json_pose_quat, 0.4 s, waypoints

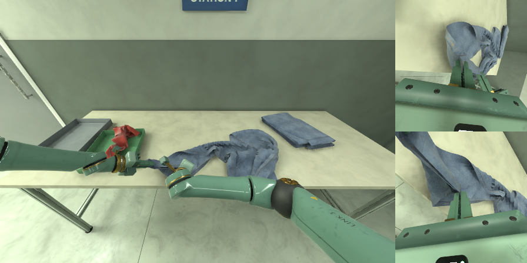R 523 69 901, 76 9 -65, 60 -50 62, 2. L 541 217 908, 45 -66 -60, 6 -65 76, 3. Base. Head 0 37. Camera 151 0 1395, 80 0 -60, 0 -100 0
{"right": {"position": [0.523, 0.069, 0.901], "rotation": [0.172, 0.778, 0.468, 0.382], "gripper": 0.002}, "left": {"position": [0.541, 0.217, 0.908], "rotation": [0.399, 0.886, 0.123, 0.201], "gripper": 0.003}, "base": [0.000, 0.000, 0.000], "head": [0.001, 0.649]}

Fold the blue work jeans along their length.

{"right": {"position": [0.522, 0.087, 0.873], "rotation": [0.174, 0.787, 0.458, 0.374], "gripper": 0.000}, "left": {"position": [0.542, 0.238, 0.879], "rotation": [0.380, 0.896, 0.122, 0.197], "gripper": 0.002}, "head": [0.000, 0.651]}
